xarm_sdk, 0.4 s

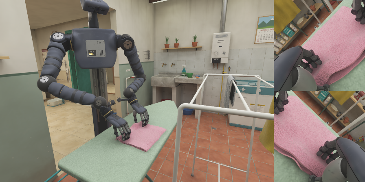R 458 97 898, 5 5 -100, 61 79 7, 48, tips 15 17 124, 21 80 126, 4 80 125, -12 74 122, -28 79 110. L 341 235 899, 7 3 -100, -87 -48 -7, 49, tips 16 -17 124, 21 -81 126, 4 -81 126, -12 -74 122, -28 -79 110. Camera 1171 -5 1323, -94 26 -23, 27 96 -3
right.set_servo_cartesian([458.2, 96.9, 898.4, 175.8, 0.3, 142.4])
right.set_gripper_position(425)
right.move_thumb(15.5, 17.0, 124.5)
right.move_index(20.9, 80.1, 125.6)
right.move_middle(3.8, 79.8, 125.3)
right.move_ring(-12.3, 74.1, 121.8)
right.move_little(-27.7, 78.5, 109.5)
left.set_servo_cartesian([341.1, 234.8, 898.5, -175.8, -0.4, -61.2])
left.set_gripper_position(435)
left.move_thumb(15.5, -17.0, 124.5)
left.move_index(20.8, -80.8, 125.6)
left.move_middle(3.8, -81.3, 125.6)
left.move_ring(-12.3, -74.0, 121.7)
left.move_little(-27.9, -78.8, 109.5)

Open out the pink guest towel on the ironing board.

right.set_servo_cartesian([457.4, 94.9, 896.6, 176.2, 0.3, 142.3])
right.set_gripper_position(224)
right.move_thumb(15.0, 23.1, 124.5)
right.move_index(20.9, 72.4, 125.7)
right.move_middle(3.8, 73.2, 125.5)
right.move_ring(-12.3, 66.1, 121.8)
right.move_little(-27.8, 72.2, 109.5)
left.set_servo_cartesian([338.9, 234.1, 896.4, -176.4, -0.3, -61.2])
left.set_gripper_position(247)
left.move_thumb(15.0, -22.8, 124.5)
left.move_index(20.7, -74.3, 125.7)
left.move_middle(3.7, -74.4, 125.7)
left.move_ring(-12.3, -65.9, 121.7)
left.move_little(-27.9, -72.4, 109.5)
